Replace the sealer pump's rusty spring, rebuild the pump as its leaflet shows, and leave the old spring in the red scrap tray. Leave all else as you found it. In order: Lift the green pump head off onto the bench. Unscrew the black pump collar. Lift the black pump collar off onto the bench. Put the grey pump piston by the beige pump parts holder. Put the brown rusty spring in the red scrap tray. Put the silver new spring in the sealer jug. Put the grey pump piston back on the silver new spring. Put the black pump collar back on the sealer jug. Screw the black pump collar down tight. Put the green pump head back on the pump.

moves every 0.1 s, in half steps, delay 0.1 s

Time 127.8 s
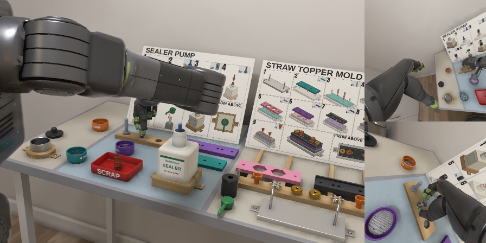C521 R472617533500600500467500594033t515523624i524571625m506571625r490540566l479539560e511555439 L421510505499600499498499400096t515512623i521394624m504394625r487393622l472396602e360509465

hold
hold
Rt500505500i500496500m500495500
hold
Ri500496500m500495500
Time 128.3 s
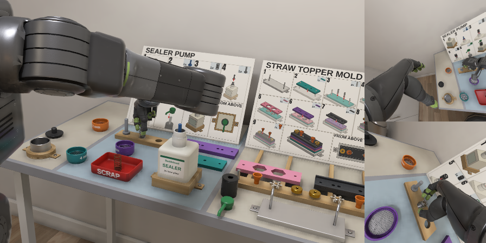C521 R472618532500600500467500594027t515526624i524568625m506568625r490540566l479539560e511555439 L421510505499600499498499400096t515512623i521394624m504394625r487393622l472396602e360509465

Rt500504500i500496500m500495500
Ri500496500m500495500
Rt500504500i500496500m500495500
Rt500504500i500496500m500495500
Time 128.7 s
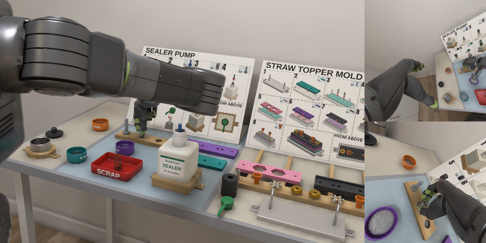C521 R472618532500600500467500594018t515529624i524564625m506562625r490540566l479539560e511555439 L421510505499600499498499400096t515512623i521394624m504394625r487393622l472396602e360509465

Rt500499500i500496500m500500499
Ri500495500m500501500
Ri500495500
Ri500495500
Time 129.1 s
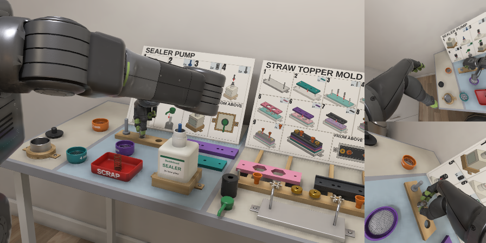C521 R472617532500600500467500594017t515528624i524559626m506563626r490540566l479539560e511555439 L421510505499600499498499400096t515512623i521394624m504394625r487393622l472396602e360509465

Rt500505499i500499499m500498499
Rt501509498i499499499m500496498r500500498l500500498
Rt501507499m500497499r500500497
Ri499498499m500497499l500500497
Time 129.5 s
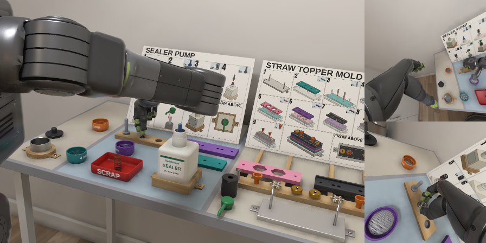C521 R472618532500600500467500594014t515531624i523558625m506562625r490540564l479539558e511555439 L421510505499600499498499400096t515512623i521394624m504394625r487393622l472396602e360509465

Rt500506499i500497499m500496499r500500497
Rt500507498i500496499r500500497l501501498
Rt500508498r500500497l501501498
R499492498t500509498m500495498r500500497l500501498
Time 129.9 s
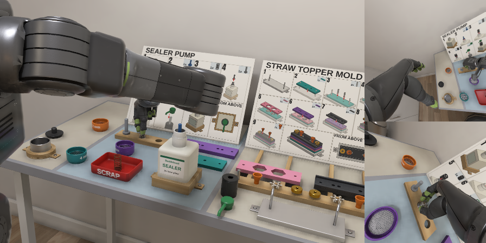C521 R472618532500600500467500594013t515531624i524557625m507562625r490540561l479540555e511555439 L421510505499600499498499400096t515512623i521394624m504394625r487393622l472396602e360509465

R499488498l500500498
R500484500i499496499r500501497l500500498
R497484499m499494498l500501498
R497484499
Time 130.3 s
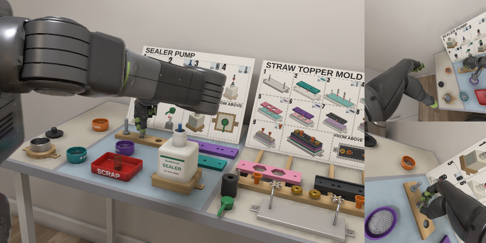C521 R472616533500600500467500594013t515531624i524557625m507562625r491541557l479540552e512554439 L421510505499600499498499400096t515512623i521394624m504394625r487393622l472396602e360509465

R496484497t501510498r499501499l500501499
R498484496t501510497l500501499
R498484496r499501499
R499484498t501510497r500502499
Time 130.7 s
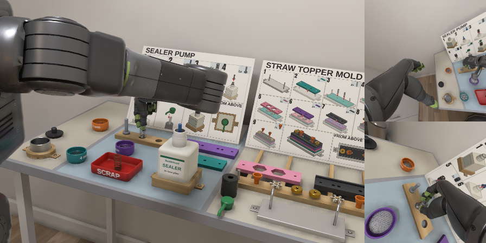C521 R472613532500600500467500594013t515531624i524557625m506561626r490542556l478542551e512553439 L421510505499600499498499400096t515512623i521394624m504394625r487393622l472396602e360509465

R497486499i499496498m500494497
hold
Rt501511497
hold
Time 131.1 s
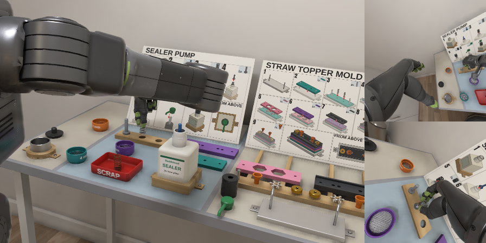C521 R472612533500600500467500594013t515531624i524557625m506561625r490543556l478542551e512553439 L421510505499600499498499400096t515512623i521394624m504394625r487393622l472396602e360509465

hold
R500478496
R501458493
R504442491
R504442486
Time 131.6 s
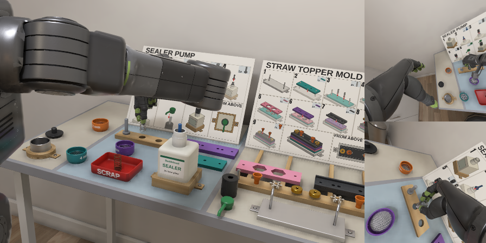C521 R472605532500600500467500594013t515531624i524557625m506561625r490543556l478542551e514550438 L421510505499600499498499400096t515512623i521394624m504394625r487393622l472396602e360509465

R507440483
R511440478
R515438469e526470477
R518440461
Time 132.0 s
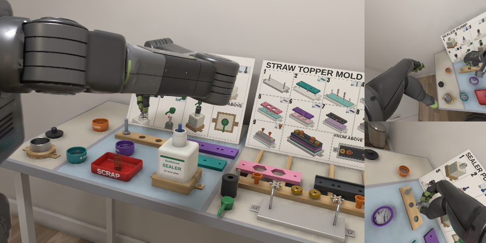C521 R475594528500600500467500595013t515531624i524557625m506561625r490543556l478542551e518545435 L421510506499600499498499400096t515512623i521394624m504394625r487393622l472396602e360509465

R521438450
R524440442
R527440436
R530444432
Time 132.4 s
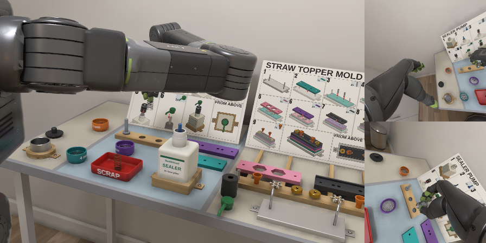C521 R480582517500600501467500595013t515531624i524557625m506561625r490543556l478542551e526540425 L421510505499600499498499400096t515512623i521394624m504394625r487393622l472396602e360509465

R531452430
R531458430
R532464427
R532468427
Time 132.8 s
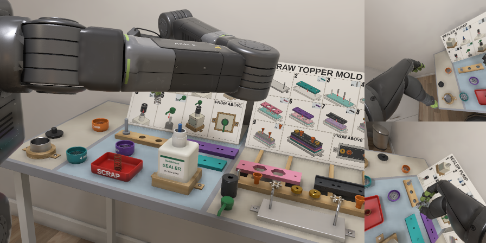C521 R487574503500600501467500595013t515531624i524557625m506561625r490543556l478542551e532535412 L421510505499600499498499400096t515512623i521394624m504394625r487393622l472396602e360509465

R531472425
R532474424
R532478424t500511497
R531480430
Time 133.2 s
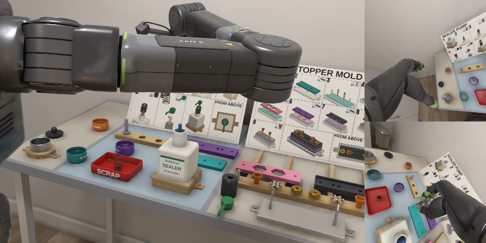C521 R494569488500600500467500595013t515531624i524557625m506561625r490543556l478542551e536531396 L421510505499600499498499400096t515512623i521394624m504394625r487393622l472396602e360509465

R526486434
R524492438
R522502443
R520512451
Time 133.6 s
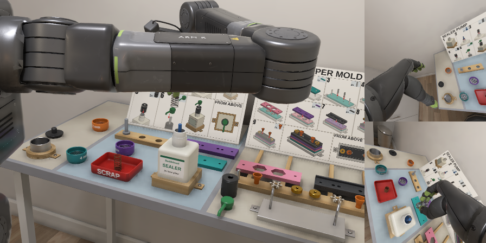C521 R499568476500600500467500594012t515531624i523557625m506561625r490543556l478542551e537526381 L421510505499600499498499400096t515512623i521394624m504394625r487393622l472396602e360509465

R516522458500500500500
R513526464
R508520477
hold
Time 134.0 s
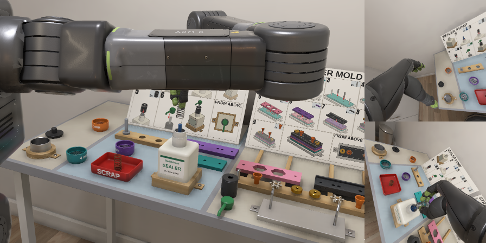C521 R502573469500600500467500594012t515531624i523557625m506561625r490543556l478542551e536522373 L421510505499600499498499400096t515512623i521394624m504394625r487393622l472396602e360509465

hold
hold
hold
hold
hold
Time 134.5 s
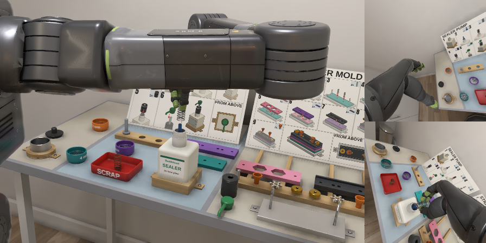C521 R502573469500600500467500594012t515531624i523557625m506561625r490543556l478542551e536522373 L421510505499600499498499400096t515512623i521394624m504394625r487393622l472396602e360509465

R496498502
hold
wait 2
R499498498t500511497i500497500m500493498
R499502498
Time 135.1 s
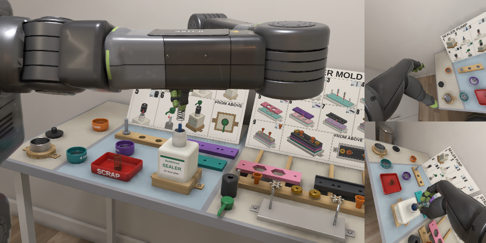C521 R502573469500600500467500594012t515531624i524557625m506561625r490543556l478542551e536522373 L421510505499600499498499400096t515512623i521394624m504394625r487393622l472396602e360509465

R499508498
R497510499
R497510499
R496510500
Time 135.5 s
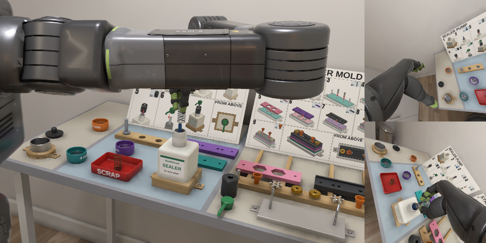C521 R502575469500600500467500594012t515532624i524557626m507562626r490543556l478542551e536522373 L421510505499600499498499400096t515512623i521394624m504394625r487393622l472396602e360509465

R497512499
R497510499
R498510501
R498510501
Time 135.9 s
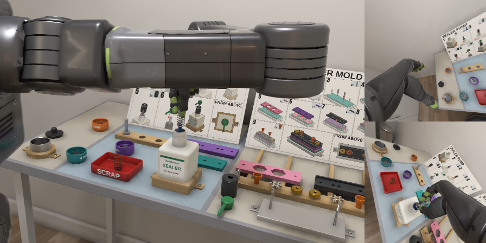C521 R502577469500600500467500594012t515532624i524557626m507562626r490543556l478542551e536522373 L421510505499600499498499400096t515512623i521394624m504394625r487393622l472396602e360509465

R497510499
R497510499
R497510499i499497498m499492496
R497510499
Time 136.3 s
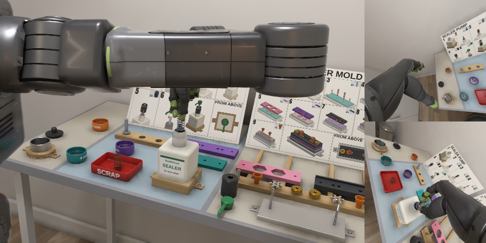C521 R502580470500600500467500594012t515532624i524557626m507562626r490543556l478542551e536522374 L421510505499600499498499400096t515512623i521394624m504394625r487393622l472396602e360509465

R497510499
R497510499
R498510501
R498508501
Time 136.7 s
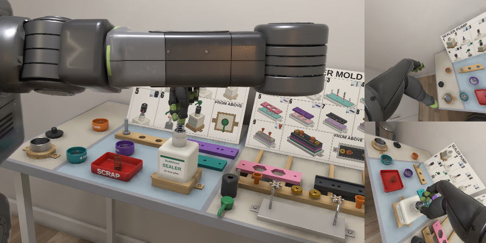C521 R502582470500600500467500594012t515532624i524557625m506561625r490543556l478542551e536523374 L421510505499600499498499400096t515512623i521394624m504394625r487393622l472396602e360509465

R497506499
R497504499
R497504499
R497504499
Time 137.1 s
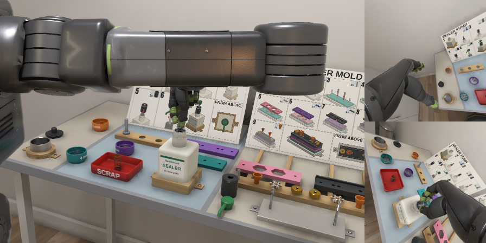C521 R502584470500600500467500594012t515532624i524557625m506561625r490543556l478542551e536523375 L421510505499600499498499400096t515512623i521394624m504394625r487393622l472396602e360509465

R497504499
R497504499
R497504499
R497498499
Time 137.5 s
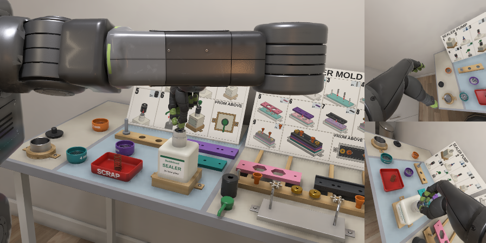C521 R502585470500600500467500594012t515532624i524557625m506561625r490543556l478542551e536523375 L421510505499600499498499400096t515512623i521394624m504394625r487393622l472396602e360509465

hold
hold
hold
hold
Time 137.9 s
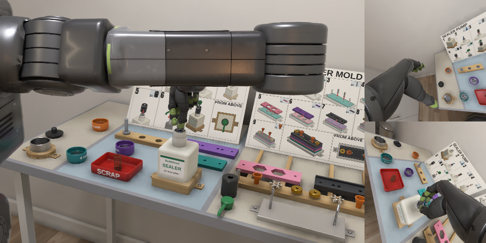C521 R502585470500600500467500594012t515532624i524557625m506561625r490543556l478542551e536523375 L421510505499600499498499400096t515512623i521394624m504394625r487393622l472396602e360509465

hold
hold
Rt500508498i499498500m500495498
R499500498t500503499i500499500m500498499
Rt500499500i500501500m500501500
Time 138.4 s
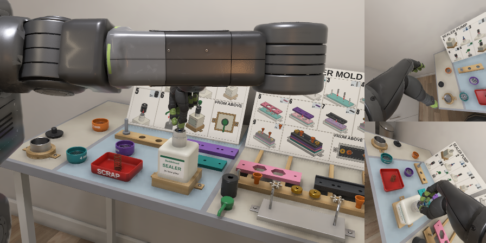C521 R502585470500600500467500594013t515531624i524557625m506562625r490543556l478542551e536523375 L421510505499600499498499400096t515512623i521394624m504394625r487393622l472396602e360509465

Rt500499500m500501500
Rt500498500i500502500m500502500
Rt500498500i500503500m500502500
Rt500495500i500508500m500505500r500499501l500499501
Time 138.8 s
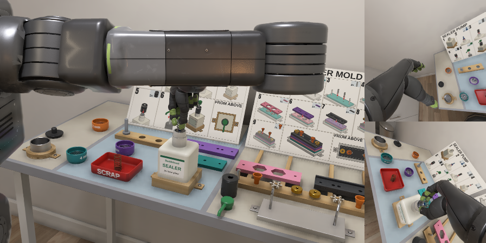C521 R502585470500600500467500594018t515529624i524559625m506564625r490543556l478542551e536523375 L421510505499600499498499400096t515512623i521394624m504394625r487393622l472396602e360509465

Rt500491500i500513500m500510500r500499502l500500503
Rt500493500m500508500r500498506l500499504
Ri500507500r500499504l501497504
Rr500499506l501498505
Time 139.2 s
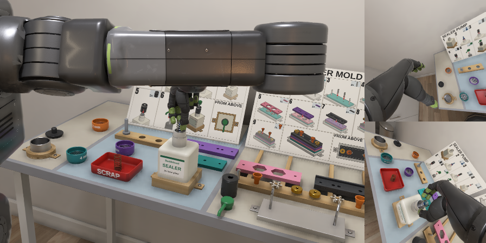C521 R502585470500600500467500594036t515521624i524572625m506573625r490541561l478540555e536523375 L421510505499600499498499400096t515512623i521394624m504394625r487393622l472396602e360509465

Rr500499505
Rr500499503l500500502
Rr500500502l500500501
Rl500500501
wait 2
